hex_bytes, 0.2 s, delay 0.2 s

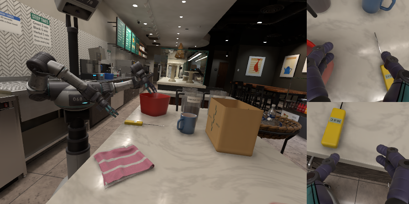R -173 237 691, 79 61 -5, 11 -22 -97, 45, tips 0 -29 96, 8 28 96, -8 28 96. L 6 127 827, 61 75 -25, -38 1 -93, 59, tips 0 35 96, 8 -35 97, -8 -35 97. Camera 1176, 2 22 97, 100 -8 0

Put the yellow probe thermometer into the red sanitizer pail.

85B72688D8047829766E280080080080080080080080080080080080080080080048E800800800800800800800800800
